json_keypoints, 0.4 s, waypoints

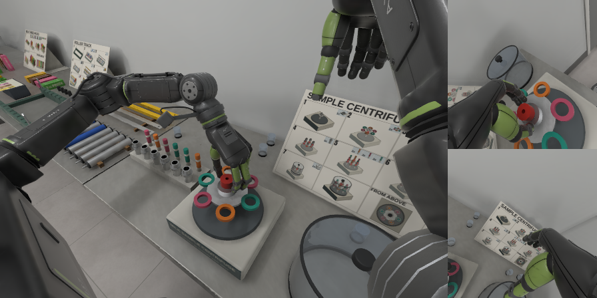R 520 -212 422, 0 0 -100, 100 0 0, 96, tips 15 -12 123, 21 106 124, 4 106 125, -13 107 122, -28 104 102. L 428 -68 170, 0 1 -100, 8 100 1, 42, tips 16 -18 124, 24 -75 125, 6 -76 125, -10 -40 66, -21 -39 60. Base. Camera 164 -307 550, 57 54 -62, 67 -74 -3
{"right": {"points": [520.5, -211.7, 541.8, 462.3, -211.8, 421.9, 578.3, -211.7, 421.7], "thumb": [14.9, -11.9, 123.1], "index": [21.1, 105.6, 124.2], "middle": [3.9, 106.2, 125.3], "ring": [-12.6, 106.7, 121.6], "little": [-28.2, 104.4, 102.2]}, "left": {"points": [428.2, -68.7, 289.9, 431.0, -36.9, 170.1, 425.8, -98.7, 169.7], "thumb": [15.5, -18.4, 124.5], "index": [23.6, -75.1, 125.4], "middle": [6.5, -75.7, 125.5], "ring": [-10.1, -40.4, 65.9], "little": [-21.0, -39.3, 59.5]}, "base": [0.0, 0.0, 0.000]}

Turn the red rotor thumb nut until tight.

{"right": {"points": [520.5, -212.6, 541.6, 462.3, -212.7, 421.6, 578.3, -212.5, 421.5]}, "left": {"points": [428.3, -66.0, 290.0, 409.0, -40.5, 170.1, 446.7, -91.0, 169.9], "thumb": [15.5, -17.0, 124.6], "index": [23.6, -75.5, 125.4], "ring": [-10.2, -40.3, 65.4], "little": [-21.6, -39.3, 59.0]}, "base": [0.0, 0.1, 0.000]}
